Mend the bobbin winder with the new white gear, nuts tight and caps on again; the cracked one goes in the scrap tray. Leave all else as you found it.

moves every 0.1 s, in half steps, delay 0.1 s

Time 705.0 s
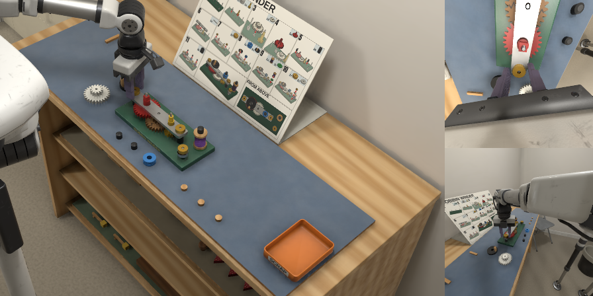C546 R461792577500600500449500414035e372718565

R500502500500590500500
R500502500500600500500
R500500500500606500500
R502500501500606500500e499526504
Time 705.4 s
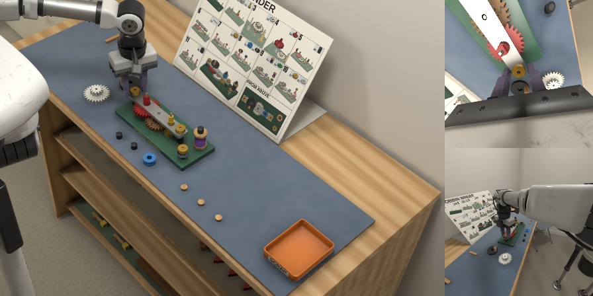C546 R461792577500600500406500466035e372722566

R502500501500606500500
R500500500500606500500
R500498500500606500500
R500500500500606500500
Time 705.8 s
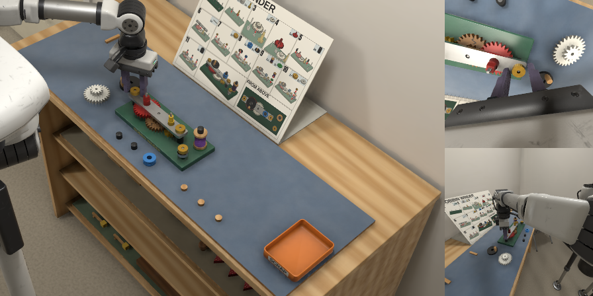C546 R461792577500600500409500542035e371727567

R500502500500608500500
R498500499500608500500
R500498500500606500500
R500498500500606500500
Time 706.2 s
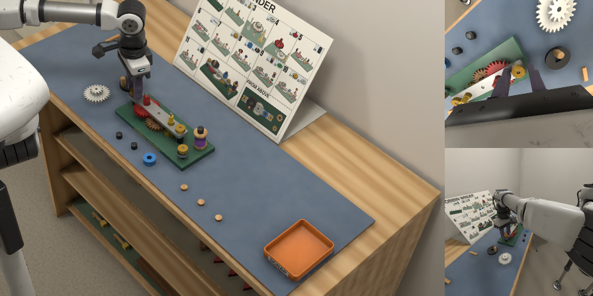C546 R461792577500600500466500594035e371731568

R500500500500606500500
R500500500500606500500
R500500500500606500500
R501500498500608500500
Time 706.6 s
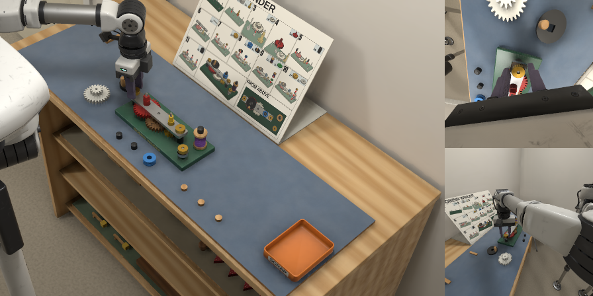C546 R461792577500600500542500591035e371734568

R502500501500608500500
R502500501500606500500
R500500500500606500500e500520503
R498500499500606500500
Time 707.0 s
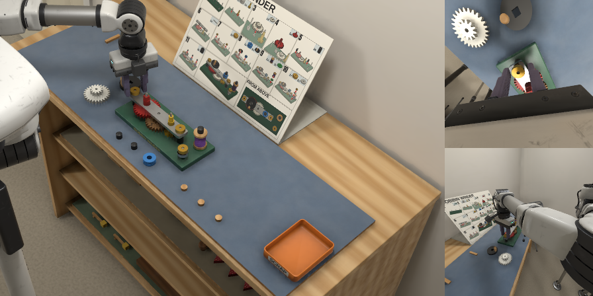C546 R461792577500600500594500535035e371736568

R498502499500606500500
R500502500500606500500
R500500500500604500500
R499500502500600500500
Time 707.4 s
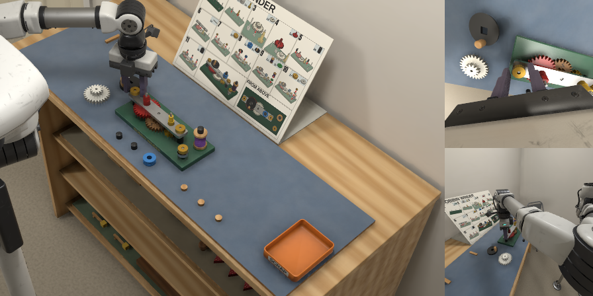C546 R461792577501600500591500458035e371740569

R497500500500590500500
R500500500500580500500
R501500498500566500500e502510501
R500500500500552500500
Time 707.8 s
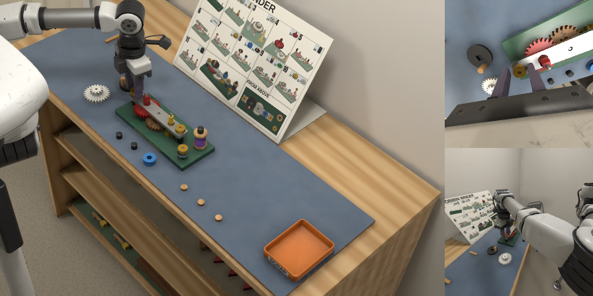C546 R461792577500600500548500412035e371741569

R500500500502530501500
hold
hold
R500500500500500500465
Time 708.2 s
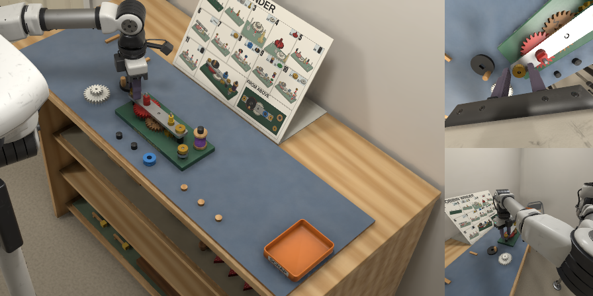C546 R461792577500600500531500405035e371742569

hold
hold
hold
hold
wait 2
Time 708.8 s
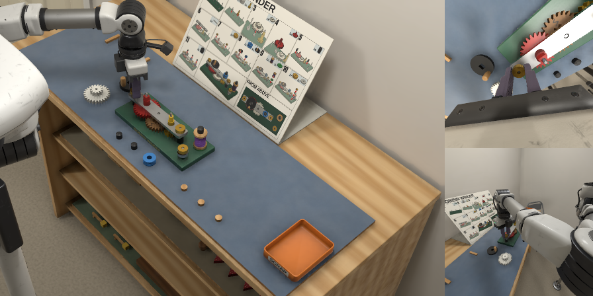C546 R461792577500600500531500405023e371742569

hold
R499500502500486500500
R500498500500472500500
R500500500500460500500
R497500500500454500500
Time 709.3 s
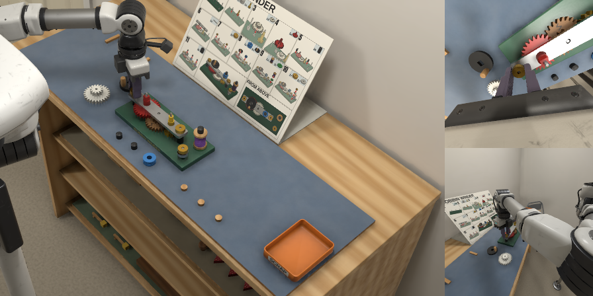C546 R461792577500600500543500410023e371742569

R497498500500444500500
R499498502500436500500
R499498502500426500500
R499498502500418500500
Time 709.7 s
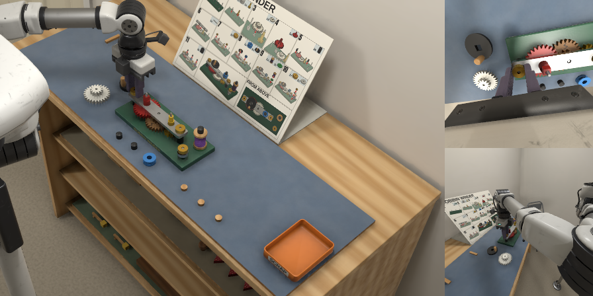C546 R461792577500600500577500436023e371740569

R499496502500412500500
R499496502500410500500
R499496502500408500500e498496499
R500496500500408500500
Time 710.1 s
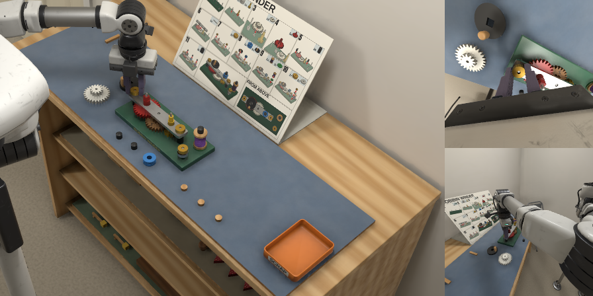C546 R461792577500600500600500495023e371738568

R502494501500408500500
R502494501500408500500
R502492501500410500500
R502492501500412500500
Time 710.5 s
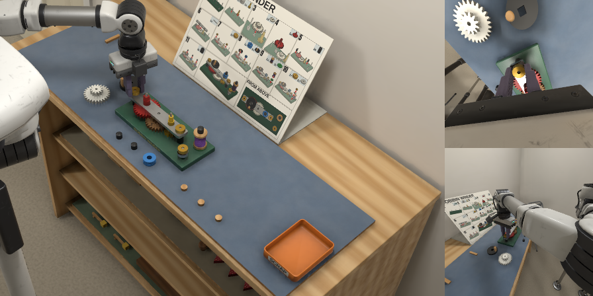C546 R461792577500600500581500559023e371737568

R500492500500418500500
R500492500500426500500
R500492500500436500500
R500492500500444500500
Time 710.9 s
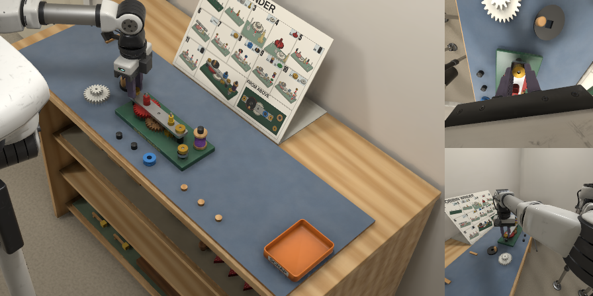C546 R461792577500600500536500593023e371734568

R502492501500452500500
R502492501500462500500e502496501
R502492501500478500500
hold
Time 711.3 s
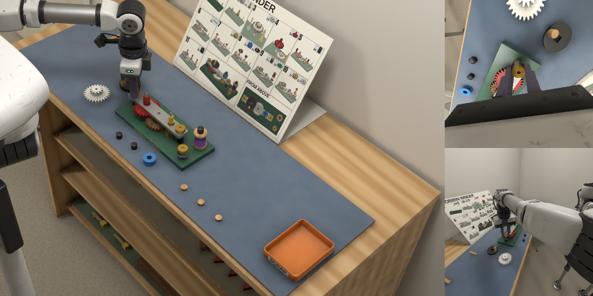C546 R461792577500600500504500600023e371733568

hold
R502492501500488500500
R502492501500472500500
R502492501500460500500
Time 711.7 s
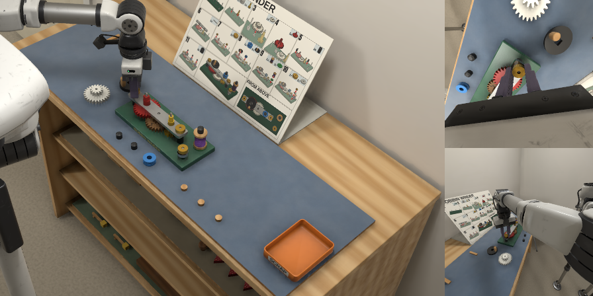C546 R461792577500600500496500600023e371733568

R502492501500452500500
R500492500500444500500
R500492500500434500500
R500492500500424500500
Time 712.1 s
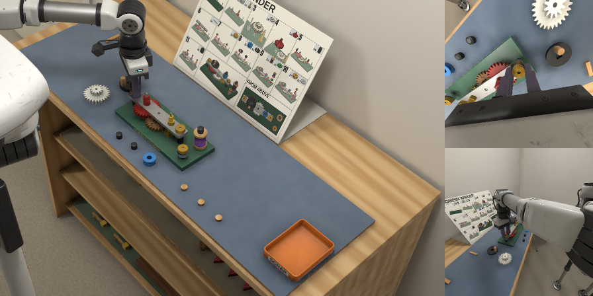C546 R461792577500600500459500591023e371731568

R499494502500416500500
R499494502500410500500
R500494500502408501500e500486497
R500494500502406501500
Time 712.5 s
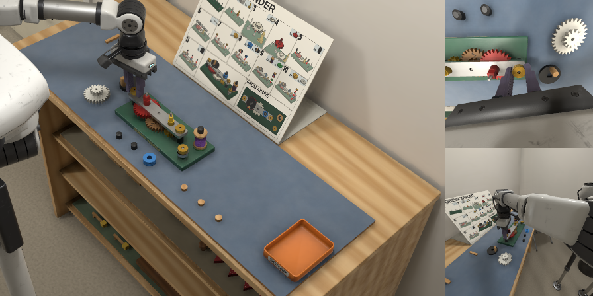C546 R461792577500600500413500550023e371727567

R500494500500406500500
R500494500500406500500
R497494500500408500500
R497494500500408500500
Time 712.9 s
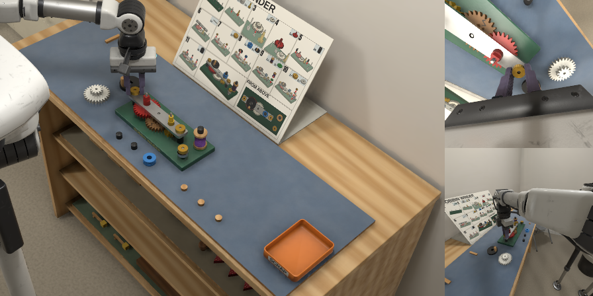C546 R461792577500600500401500483023e372724566

R499494502500410500500
R500492500500416500500
R500492500500422500500
R500492500500432500500
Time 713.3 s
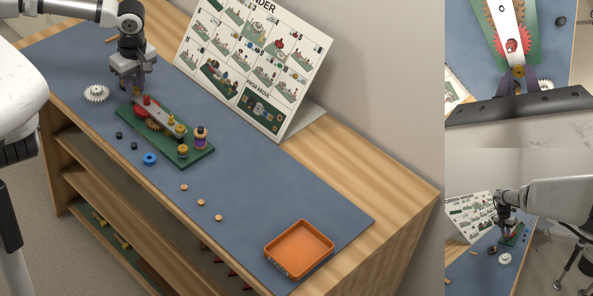C546 R461792577500600500431500428023e372719565

R500492500500442500500e504486495
R499492502500452500500
R499492502500460500500
R499492502500476500500
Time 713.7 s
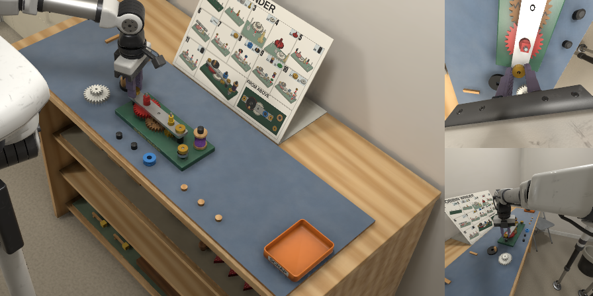C546 R461792577500600500465500406023e373717564

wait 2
R499496502
R497498500500502500514
R497500500500502500512
hold
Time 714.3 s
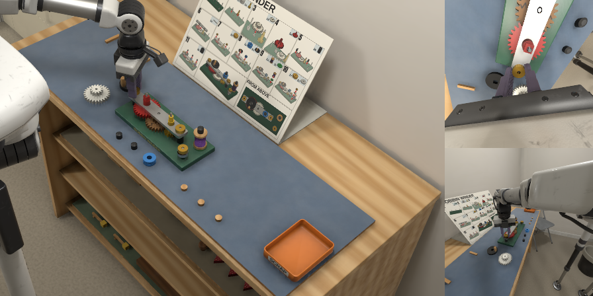C546 R461792577501600500472500404023e373716564

hold
hold
hold
R500500500499504502500
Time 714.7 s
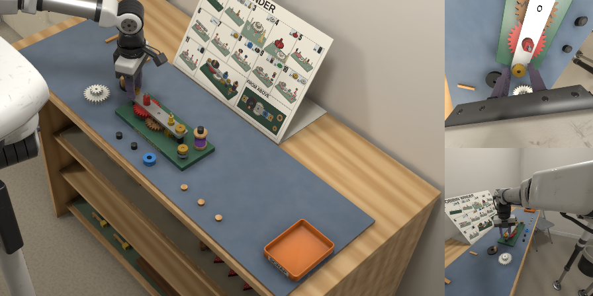C546 R461792577501600500471500404035e373716564

R500500500500524500500
R501500498500548500500
R501500498500566500500
R500500500500580500500
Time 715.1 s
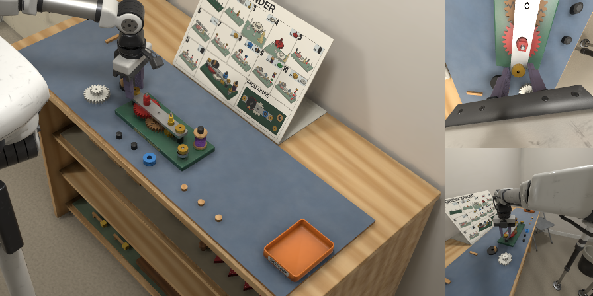C546 R461792577500600500450500414035e372717564

R500500500500592500500
R500500500500600500500e497528507
R502502501500604500500
R500502503500606500500
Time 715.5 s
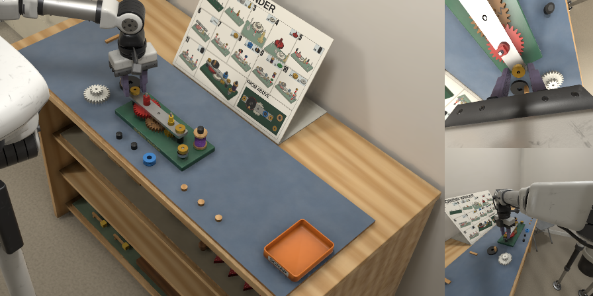C546 R461792577500600499406500465035e372721566

R500500500500608500500
R500500500500608500500
R500500500501606498500
R500500500501606498500
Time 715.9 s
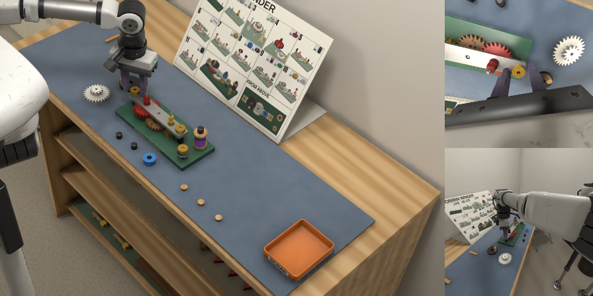C546 R461792577500600500409500542035e372726567

R500500500500606500500
R501500498500606500500e499524504
R500500500500606500500
R498500499500606500500
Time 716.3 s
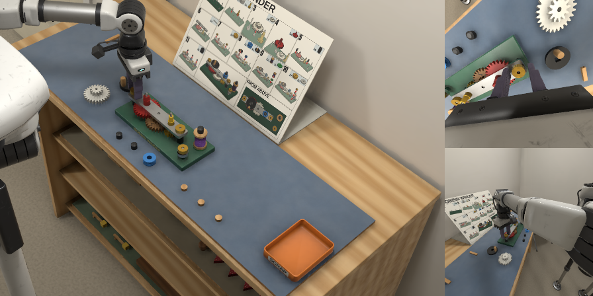C546 R461792577500600500465500594035e371730567

R498498499500606500500
R501498498500608500500
R502500501500608500500
R500500500500606500500
